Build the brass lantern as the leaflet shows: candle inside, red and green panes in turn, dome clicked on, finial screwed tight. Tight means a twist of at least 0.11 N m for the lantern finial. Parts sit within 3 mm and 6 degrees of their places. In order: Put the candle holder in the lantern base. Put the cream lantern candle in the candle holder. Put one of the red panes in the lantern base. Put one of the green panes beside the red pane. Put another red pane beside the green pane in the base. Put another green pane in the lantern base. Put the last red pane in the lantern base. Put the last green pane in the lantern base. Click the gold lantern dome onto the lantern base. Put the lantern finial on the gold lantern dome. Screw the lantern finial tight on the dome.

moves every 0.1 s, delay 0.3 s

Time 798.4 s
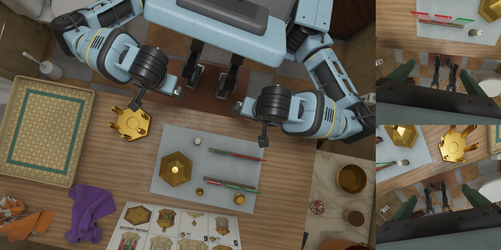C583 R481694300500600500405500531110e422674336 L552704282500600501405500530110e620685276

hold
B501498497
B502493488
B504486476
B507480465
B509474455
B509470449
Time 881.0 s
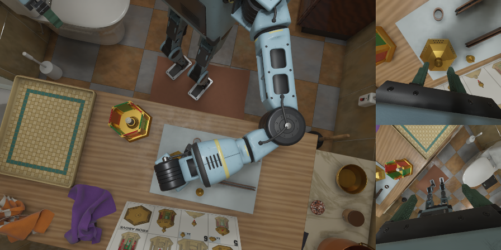C583 R412653342500600500427500568110e388632406 L491728240500600499564500423045e562667271

L500513500
L500506500
hold
hold
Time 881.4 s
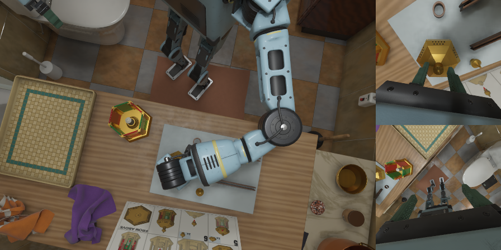C583 R412653342500600500427500568110e388632406 L491736240499600499564500423045e561669271

L500500501500500500474
hold
L500500500
hold
hold
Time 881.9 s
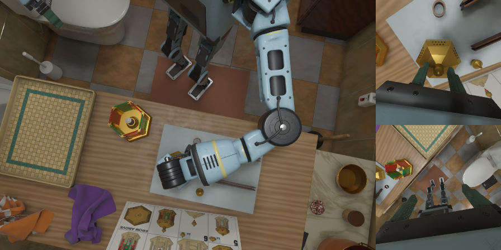C583 R412653342500600500427500568110e388632406 L491737240499600499564500423033e561669271

hold
L500490500500500500494
L500478500
L500462500
L500451501500499500500
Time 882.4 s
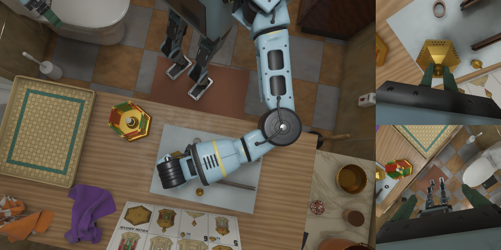C583 R412653342500600501427500568110e388632406 L491736240499600499564500423023e561669271

L495446505500497500500
L489450512501493500500
L481456520501488500500
L475461527500483500500
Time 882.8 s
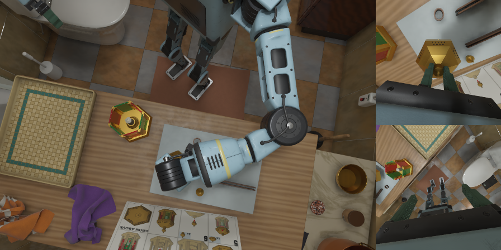C583 R412653342500600500427500568110e388632406 L491719241499600499565500424023e562662271

L469470533500479499500e476484499
L464478536500476500500e471485500
L462486538500475500500
L462489540500473500500
